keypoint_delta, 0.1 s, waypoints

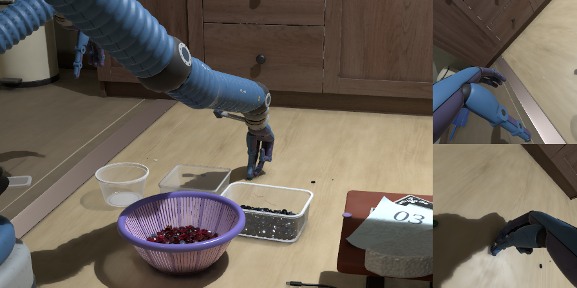R 81 764 1846, -15 97 -19, 43 23 87, 8, tips 15 24 144, 22 46 140, 6 47 140, -9 32 71. L -357 469 1886, 0 100 0, -28 0 -96, 116, tips 15 27 139, 23 -111 142, 6 -111 142, -11 -112 137. Camera 781, -1 35 94, 100 2 0

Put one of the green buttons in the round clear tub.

R502504499495498498498500506t500500500i500500500m500501501r500500500 L500500499500501502500500502
